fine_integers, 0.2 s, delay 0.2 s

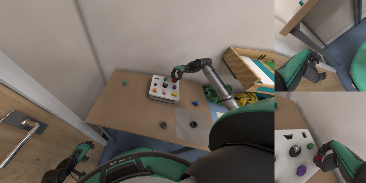R 502 -439 892, 1 -2 -100, 100 7 1, 15, tips 16 32 124, 24 63 125, 6 62 125, -10 43 56, -22 42 51. L 245 238 644, 0 1 -100, -88 47 1, 40, tips 15 -19 125, 21 -74 125, 4 -74 125, -12 -75 122, -27 -77 109. Base. Camera 105 -22 1352, 60 -19 -78, -28 -96 2
50166,-43899,89170,21346,22798,-125,1539,1554,3183,12385,2353,6256,12474,595,6189,12488,-961,4279,5586,-2182,4190,5060,24491,23799,64442,-16119,26934,147,4022,1480,-1910,12459,2094,-7431,12535,413,-7431,12512,-1238,-7491,12170,-2741,-7702,10925,0,0,0

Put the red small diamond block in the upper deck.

50187,-43928,87814,21346,22784,-119,62,1748,5988,11182,2137,4855,11964,520,4891,11880,-970,4299,5572,-2150,4192,5053,24499,23801,64436,-16120,26934,146,4022,1544,-1912,12382,2091,-7475,12534,409,-7490,12485,-1241,-7510,12166,-2746,-7687,10925,2,2,0
